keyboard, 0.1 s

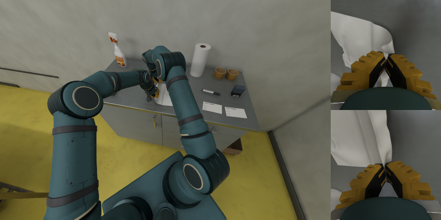R -52 546 683, 25 97 5, -96 24 14, 0. L -70 545 530, 27 93 24, -96 24 15, 0. Camera 606, 0 80 60, 100 0 0

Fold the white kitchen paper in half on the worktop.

L> x1
